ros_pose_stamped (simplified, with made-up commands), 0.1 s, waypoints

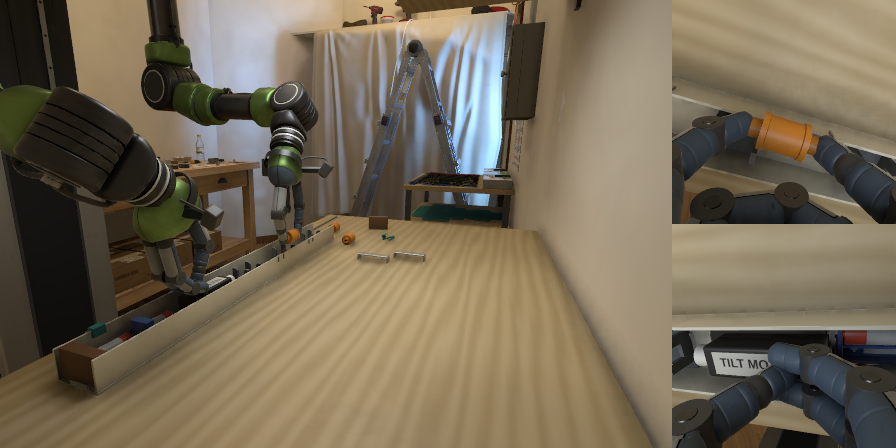R 415 -110 49, 0 30 -95, 0 -95 -30, 0, tips 0 0 142, 12 -1 144, -12 -1 144. L 438 108 75, 1 -1 -100, 22 -97 1, 12, tips 0 26 146, 12 -27 149, -12 22 98. Base. Camera 781 -494 246, -37 90 -22, 93 38 0
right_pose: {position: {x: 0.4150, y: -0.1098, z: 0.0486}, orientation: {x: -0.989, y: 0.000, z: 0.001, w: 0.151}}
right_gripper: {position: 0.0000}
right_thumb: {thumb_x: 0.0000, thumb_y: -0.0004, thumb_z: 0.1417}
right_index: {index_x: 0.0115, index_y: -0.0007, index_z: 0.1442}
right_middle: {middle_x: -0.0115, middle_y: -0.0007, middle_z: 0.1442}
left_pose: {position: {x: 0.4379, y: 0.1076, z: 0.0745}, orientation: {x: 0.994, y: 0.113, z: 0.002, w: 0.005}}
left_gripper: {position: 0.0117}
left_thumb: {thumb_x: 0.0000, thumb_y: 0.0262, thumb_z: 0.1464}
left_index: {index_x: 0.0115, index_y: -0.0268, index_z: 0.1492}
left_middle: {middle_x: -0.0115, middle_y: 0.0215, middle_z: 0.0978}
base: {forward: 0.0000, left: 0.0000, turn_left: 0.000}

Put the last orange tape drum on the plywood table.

right_pose: {position: {x: 0.4141, y: -0.1097, z: 0.0395}, orientation: {x: -0.990, y: 0.001, z: 0.003, w: 0.142}}
right_thumb: {thumb_x: 0.0000, thumb_y: 0.0177, thumb_z: 0.1312}
right_index: {index_x: 0.0115, index_y: -0.0132, index_z: 0.1370}
right_middle: {middle_x: -0.0115, middle_y: -0.0149, middle_z: 0.1366}
left_pose: {position: {x: 0.4674, y: 0.1975, z: 0.0746}, orientation: {x: 0.994, y: 0.108, z: -0.003, w: 0.000}}
left_gripper: {position: 0.0000}
left_thumb: {thumb_x: 0.0000, thumb_y: 0.0228, thumb_z: 0.1458}
left_index: {index_x: 0.0115, index_y: -0.0207, index_z: 0.1481}
left_middle: {middle_x: -0.0115, middle_y: 0.0214, middle_z: 0.0978}
base: {forward: -0.0001, left: -0.0001, turn_left: 0.000}
